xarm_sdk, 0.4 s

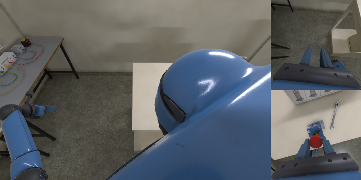R 32 -799 224, 2 0 -100, -83 -55 -1, 42. L 725 13 205, 31 -48 -82, -84 -54 1, 30. Base. Head -48 52. Camera 84 -49 877, 41 -46 -79, -74 -67 0
right.set_servo_cartesian([32.3, -798.6, 223.8, -179.2, -0.7, -56.5])
right.set_gripper_position(381)
left.set_servo_cartesian([724.7, 13.4, 205.2, 179.5, -35.0, -56.8])
left.set_gripper_position(275)
base.move(0.0, 0.0, 0.0)
head.move(-48.1, 52.0)

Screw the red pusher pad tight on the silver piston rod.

right.set_servo_cartesian([21.9, -799.4, 211.6, -180.0, 0.1, -75.2])
right.set_gripper_position(295)
left.set_servo_cartesian([725.3, 12.9, 204.4, 179.5, -35.0, -56.8])
base.move(0.0, 0.1, 0.0)
head.move(-48.0, 52.0)
